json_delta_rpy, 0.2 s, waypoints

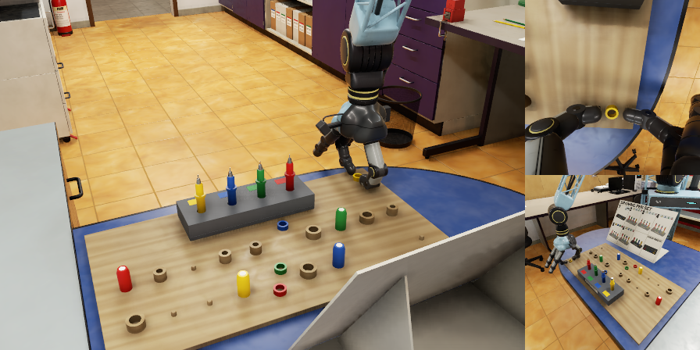R 564 -548 12, 0 0 -100, 79 -61 0, 31, tips 0 -28 158, 30 125 157, 0 26 160, -30 124 157. Camera 254 378 566, 44 -75 -49, -87 -49 -3

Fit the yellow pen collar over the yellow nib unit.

{"arm": {"position": {"x": -0.5, "y": -0.1, "z": -1.1}, "grip": 0.15, "thumb": {"thumb_x": 0.0, "thumb_y": 4.0, "thumb_z": 0.0}, "index": {"index_x": 0.0, "index_y": 0.4, "index_z": -0.4}, "middle": {"middle_x": 0.0, "middle_y": -4.5, "middle_z": 0.0}, "ring": {"ring_x": 0.0, "ring_y": -0.4, "ring_z": 0.4}}}
